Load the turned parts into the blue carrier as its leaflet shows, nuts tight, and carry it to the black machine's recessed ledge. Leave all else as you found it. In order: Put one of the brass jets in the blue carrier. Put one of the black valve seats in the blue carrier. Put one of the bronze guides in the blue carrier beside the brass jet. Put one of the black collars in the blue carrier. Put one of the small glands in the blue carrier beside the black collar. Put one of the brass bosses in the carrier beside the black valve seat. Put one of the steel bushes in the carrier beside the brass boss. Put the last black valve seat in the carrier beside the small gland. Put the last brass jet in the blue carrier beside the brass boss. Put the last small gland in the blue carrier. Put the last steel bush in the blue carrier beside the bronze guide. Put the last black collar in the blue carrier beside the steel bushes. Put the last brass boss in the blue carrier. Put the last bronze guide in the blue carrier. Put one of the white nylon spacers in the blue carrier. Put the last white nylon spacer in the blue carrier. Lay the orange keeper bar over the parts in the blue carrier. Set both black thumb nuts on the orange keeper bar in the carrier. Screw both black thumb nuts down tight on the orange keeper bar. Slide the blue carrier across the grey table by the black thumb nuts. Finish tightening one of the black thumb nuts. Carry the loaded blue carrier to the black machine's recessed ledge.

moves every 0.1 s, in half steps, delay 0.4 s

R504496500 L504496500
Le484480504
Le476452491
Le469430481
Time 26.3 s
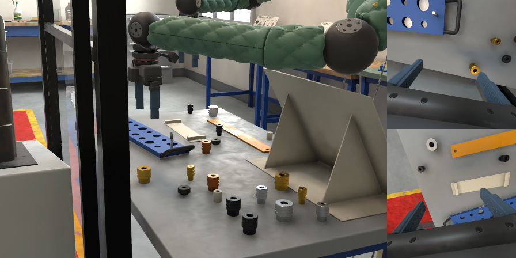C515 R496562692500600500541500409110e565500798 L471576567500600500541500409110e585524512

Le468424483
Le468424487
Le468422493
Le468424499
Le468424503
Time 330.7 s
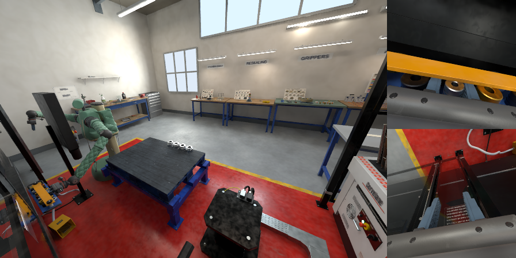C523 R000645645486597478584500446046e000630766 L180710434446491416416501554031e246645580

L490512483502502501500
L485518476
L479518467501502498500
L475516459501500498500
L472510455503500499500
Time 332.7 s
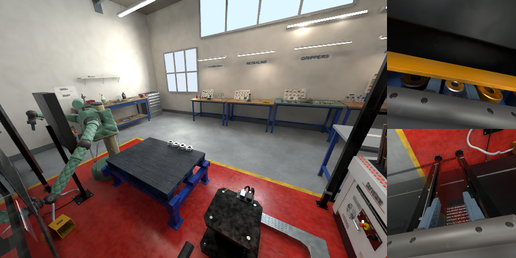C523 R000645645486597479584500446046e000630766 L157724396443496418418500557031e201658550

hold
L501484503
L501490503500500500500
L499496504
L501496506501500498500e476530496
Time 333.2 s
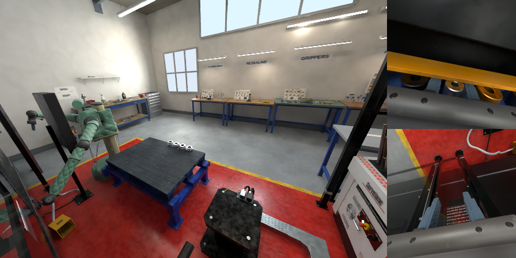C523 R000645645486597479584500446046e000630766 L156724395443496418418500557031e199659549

L501496506
L502494504501498498500
L499494504
L499494504503500499500
L501496506
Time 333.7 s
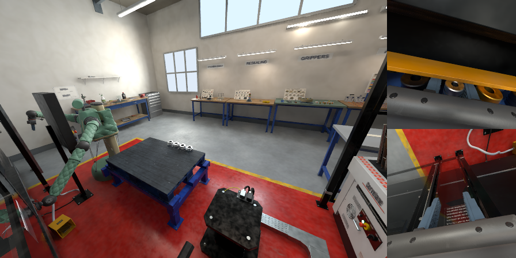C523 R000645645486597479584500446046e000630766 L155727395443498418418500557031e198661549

L501500506501500498500
hold
hold
hold
hold
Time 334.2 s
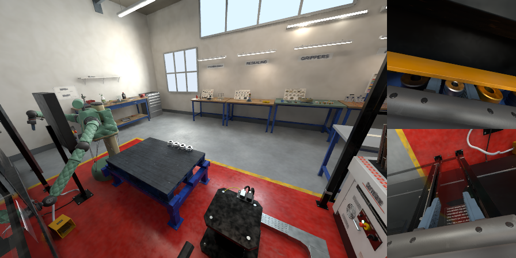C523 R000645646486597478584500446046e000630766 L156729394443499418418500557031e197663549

L501498506
L504496512
L509496518
L513496523
L513496523
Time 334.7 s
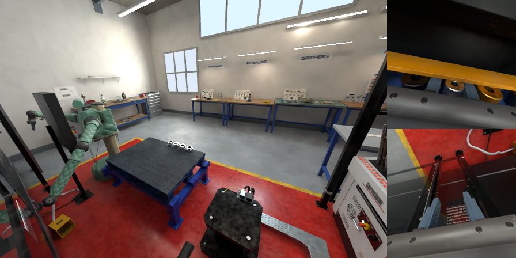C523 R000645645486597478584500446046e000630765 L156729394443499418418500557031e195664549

L513496521
L509496518
hold
hold
L498496503
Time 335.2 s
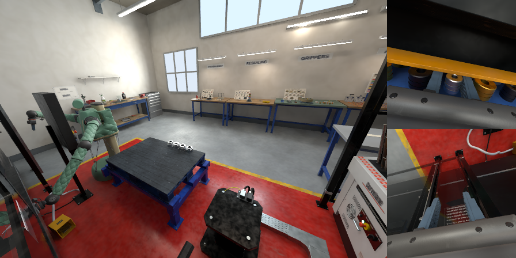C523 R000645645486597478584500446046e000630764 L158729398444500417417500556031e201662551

hold
L501494506
L509494516
L518494527
L524494536
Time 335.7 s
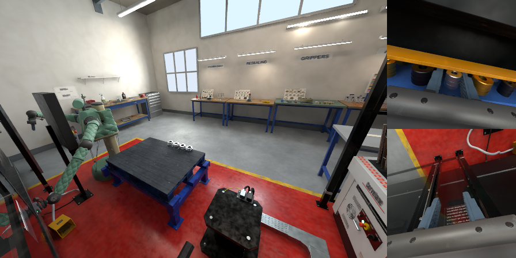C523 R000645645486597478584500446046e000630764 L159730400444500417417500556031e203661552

L524494540
L527494542
L525496541
L523506534
L513514523
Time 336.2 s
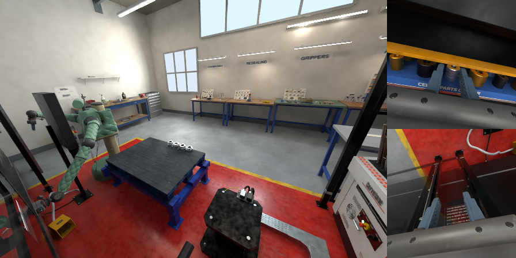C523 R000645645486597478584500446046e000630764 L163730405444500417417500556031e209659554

L501514506
L491508492
L489500488
L493496493
L496494495
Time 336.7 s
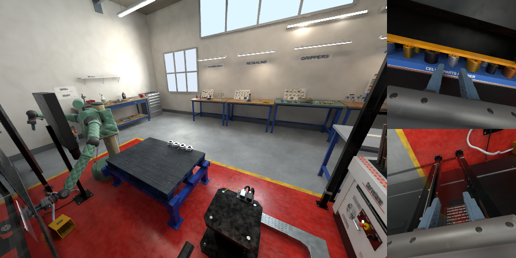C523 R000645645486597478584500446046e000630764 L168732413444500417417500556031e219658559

L494494494
L493494493
L491494489
L489494488
L487494484
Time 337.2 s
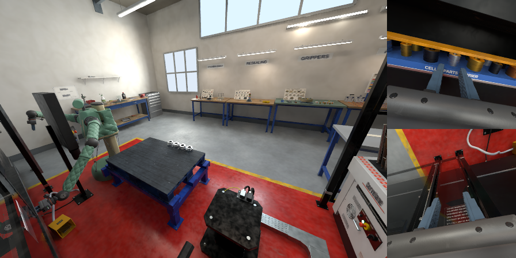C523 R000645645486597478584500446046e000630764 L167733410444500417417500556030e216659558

L485494483
L483494482
L484494484
L485494487
L481494485
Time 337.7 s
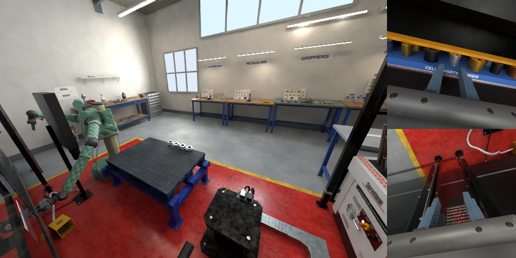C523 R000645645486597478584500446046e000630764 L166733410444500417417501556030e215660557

L481494482
hold
hold
hold
L482496488
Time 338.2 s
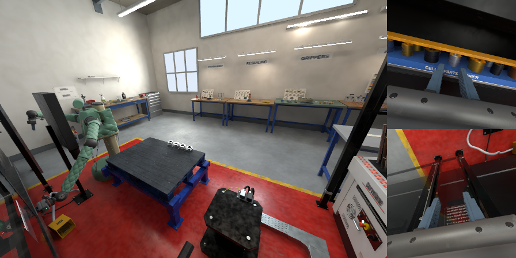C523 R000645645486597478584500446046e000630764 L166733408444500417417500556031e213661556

L482496488
L486496496
L494496506e487498494
L503494517
L513490528
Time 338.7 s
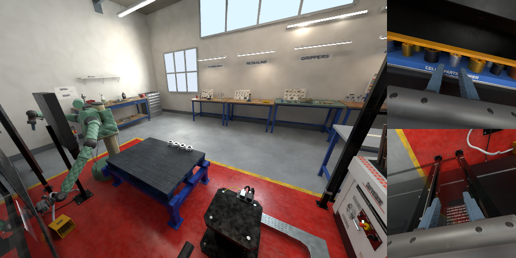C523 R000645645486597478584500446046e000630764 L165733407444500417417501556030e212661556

L526486537
L530484544
L539484557
L551482575
L561480589
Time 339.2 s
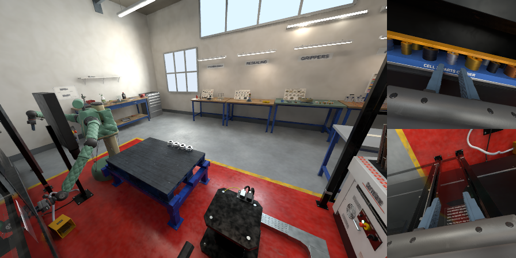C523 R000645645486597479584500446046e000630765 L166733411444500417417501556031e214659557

L563476593
L559476588
L557478584
L549484571
L533486551
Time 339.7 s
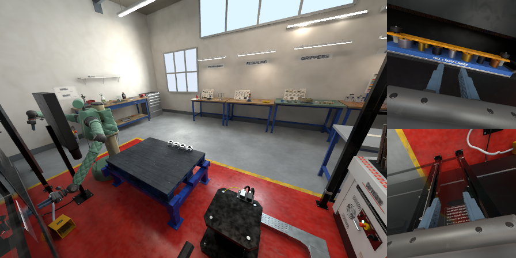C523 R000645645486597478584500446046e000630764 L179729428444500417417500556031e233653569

L515490527
L506494513
L501496506
hold
hold
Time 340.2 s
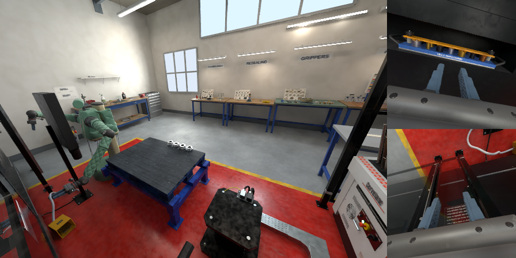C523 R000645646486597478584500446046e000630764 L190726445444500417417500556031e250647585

hold
hold
L500494500
hold
hold
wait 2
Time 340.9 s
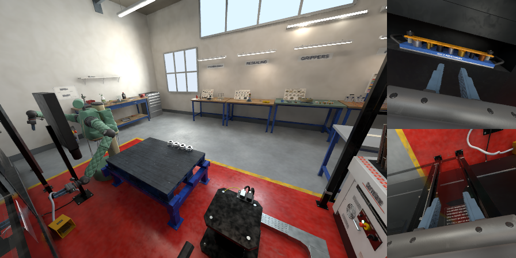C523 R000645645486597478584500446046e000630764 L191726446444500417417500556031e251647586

hold
hold
hold
hold
hold
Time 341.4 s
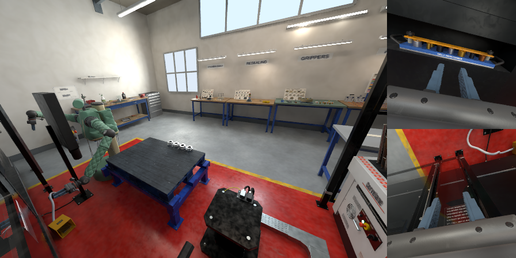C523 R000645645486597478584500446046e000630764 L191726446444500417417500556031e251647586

hold
hold
hold
hold
hold
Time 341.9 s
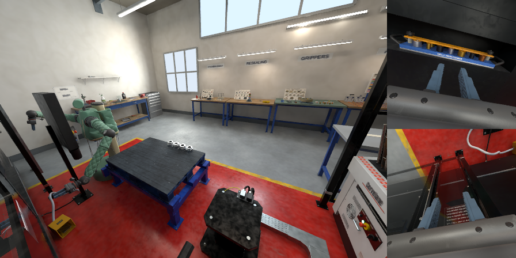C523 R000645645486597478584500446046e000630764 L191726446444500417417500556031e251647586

done
